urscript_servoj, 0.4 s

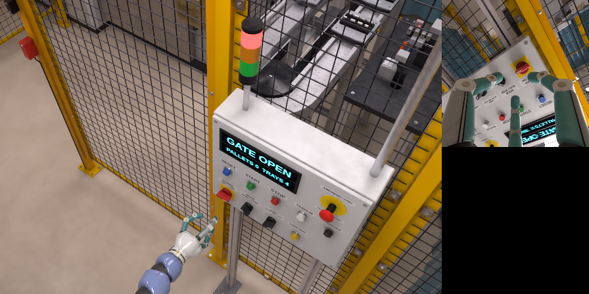R joints -74 3 25 23 -4 -12 28, 656 408 1101, 67 71 -19, -20 43 88, 50, tips 0 -33 146, 28 16 146, -28 17 146. Torso joints 764. Camera 579 -243 2390, 10 59 -80, 99 -16 1
servoj([-1.2839, 0.0520, 0.4362, 0.4022, -0.0621, -0.2077, 0.4804])
rq_move(166)
set_thumb([0.000, -0.033, 0.146])
set_index([0.028, 0.016, 0.146])
set_middle([-0.028, 0.017, 0.146])
set_torso([0.764])

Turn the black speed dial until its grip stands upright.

servoj([-1.0957, 0.0755, 0.3106, 0.3591, -0.3889, -0.0906, 0.5449])
rq_move(165)
set_index([0.029, 0.016, 0.146])
set_middle([-0.029, 0.016, 0.146])
